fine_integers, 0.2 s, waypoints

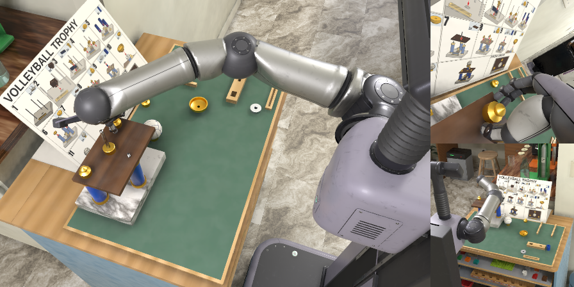R 616 -52 176, 1 -1 -100, 36 -93 1, 35, tips 12 15 104, 20 63 106, 5 63 105, -8 34 55. Base. Camera 207 372 866, 19 -53 -83, -94 -33 -1
61623,-5160,17634,30780,5654,114,3507,1216,1535,10401,2030,6312,10571,505,6292,10482,-838,3393,5491,0,0,0

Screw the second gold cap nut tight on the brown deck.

61720,-5191,17734,30426,7676,-46,3514,1201,1469,10401,2027,6319,10569,502,6300,10479,-835,3396,5507,4,-3,-4
